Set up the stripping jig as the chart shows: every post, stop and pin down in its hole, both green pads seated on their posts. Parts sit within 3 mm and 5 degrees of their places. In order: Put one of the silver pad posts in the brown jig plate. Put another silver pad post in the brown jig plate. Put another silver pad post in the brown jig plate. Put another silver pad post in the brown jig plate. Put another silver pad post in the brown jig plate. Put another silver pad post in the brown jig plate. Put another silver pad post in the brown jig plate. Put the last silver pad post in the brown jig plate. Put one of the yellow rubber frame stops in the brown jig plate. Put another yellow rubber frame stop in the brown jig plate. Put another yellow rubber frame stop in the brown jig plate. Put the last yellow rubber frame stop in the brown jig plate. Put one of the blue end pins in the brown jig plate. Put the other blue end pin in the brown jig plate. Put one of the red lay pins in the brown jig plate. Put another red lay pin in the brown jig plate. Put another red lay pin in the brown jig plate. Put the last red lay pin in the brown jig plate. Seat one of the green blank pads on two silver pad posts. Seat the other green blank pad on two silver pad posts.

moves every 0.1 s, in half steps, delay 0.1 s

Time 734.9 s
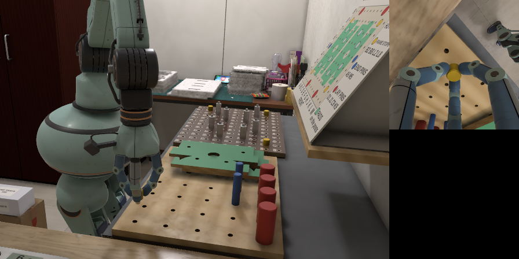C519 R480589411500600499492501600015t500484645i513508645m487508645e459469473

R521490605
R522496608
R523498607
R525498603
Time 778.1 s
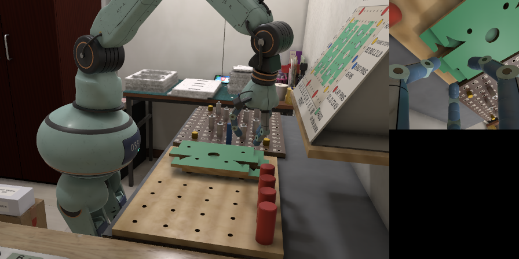C519 R546577462495598518470482594048t500468646i528516647m472516647e487472495

R518506408477484484500
R517508417482488488500
R515512431486492493500
R513514448490494493500
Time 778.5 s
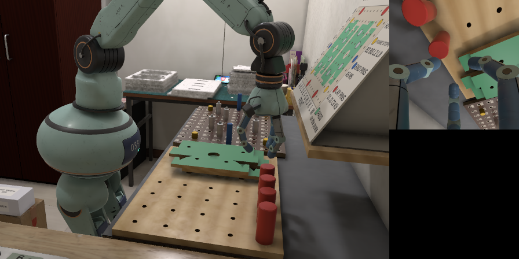C519 R549578442503600502459500591048t500468646i528516647m472516647e487474490

R507516468
R502516482
R503510492
hold
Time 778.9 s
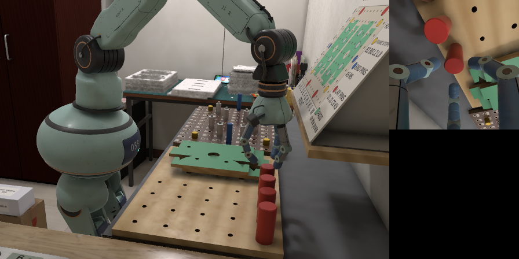C519 R551581436505600499457503590048t500468646i528516647m472516647e488478486

hold
R499500502
R499502502
R500510500
R498520499
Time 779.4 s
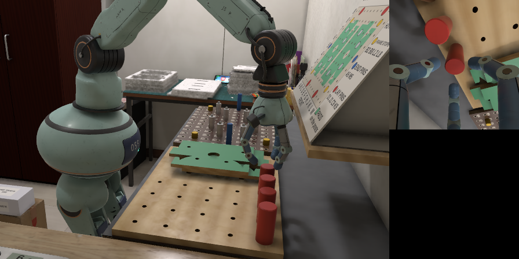C519 R551581436506600499457503590048t500468646i528516647m472516647e489478486

R498526499
R498528499
R500522500
R500514500
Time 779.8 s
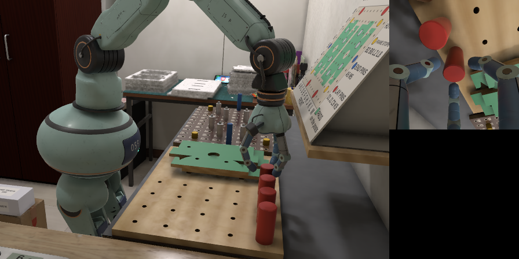C519 R551587436506600499457503590048t500468646i528516647m472516647e490480485

R500508500
hold
hold
hold
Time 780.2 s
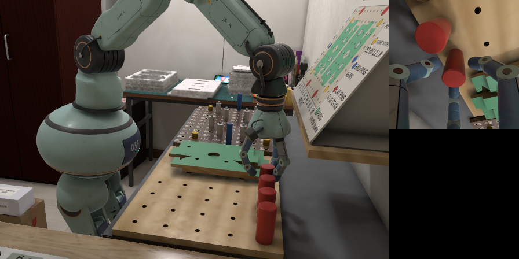C519 R551589436506600499457503590048t500468646i528516647m472516647e490481485

Rt500505500i495497500m505497500
R499500502
Rt500505500i495497500m505497500
Rt500505500i495497499m505497499
Rt500505500i495497500m505497500
